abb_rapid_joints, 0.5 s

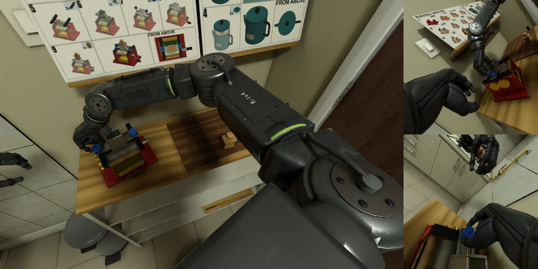R joints 88 20 -102 74 102 -41 -18, 591 20 141, 1 -1 -100, 40 92 0, 12, tips 10 21 105, 15 54 106, 6 37 61, -8 34 55, -18 33 49. L joints 76 62 -87 95 134 -30 -60, 568 185 199, 23 -39 -89, -45 77 -46, 20, tips 12 -23 104, 18 -56 105, 3 -55 105, -10 -56 102, -23 -58 92. Torso joints 741. Base. Head -38 50. Camera 115 -46 607, 51 -40 -76, -62 -79 0
T_ROB_R: MoveAbsJ [88.0,19.5,-102.4,73.5,102.5,-41.0,-18.3], vmax, fine, tool0;
T_ROB_R: g_MoveTo 11.7;
T_ROB_R: Set_thumb [10.1,21.3,104.9];
T_ROB_R: Set_index [15.2,53.9,105.6];
T_ROB_R: Set_middle [5.8,37.4,61.3];
T_ROB_R: Set_ring [-8.5,34.2,54.5];
T_ROB_R: Set_little [-18.3,33.1,49.1];
T_ROB_L: MoveAbsJ [76.0,62.0,-86.8,95.2,134.0,-29.9,-59.6], vmax, fine, tool0;
T_ROB_L: g_MoveTo 19.8;
T_ROB_L: Set_thumb [12.2,-23.0,104.1];
T_ROB_L: Set_index [17.7,-55.5,105.4];
T_ROB_L: Set_middle [3.4,-55.2,104.8];
T_ROB_L: Set_ring [-10.5,-56.4,102.2];
T_ROB_L: Set_little [-23.0,-57.8,91.9];
Set_torso [740.6];
Set_base [0.0,0.0,0.0];
Set_head [-38.0,49.7];

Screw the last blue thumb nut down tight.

T_ROB_R: MoveAbsJ [88.0,19.5,-102.4,73.5,102.4,-41.1,-18.3], vmax, fine, tool0;
T_ROB_R: g_MoveTo 19.9;
T_ROB_R: Set_thumb [12.7,16.1,104.5];
T_ROB_R: Set_index [13.5,60.0,105.8];
T_ROB_R: Set_ring [-8.5,34.2,54.7];
T_ROB_R: Set_little [-18.1,33.1,49.1];
T_ROB_L: g_MoveTo 20.1;
T_ROB_L: Set_thumb [12.3,-22.7,104.2];
T_ROB_L: Set_index [17.7,-55.7,105.4];
T_ROB_L: Set_middle [3.4,-55.4,104.9];
T_ROB_L: Set_ring [-10.5,-57.1,102.3];
T_ROB_L: Set_little [-23.0,-58.5,91.6];
Set_base [-0.1,0.1,0.0];
Set_head [-37.9,49.7];
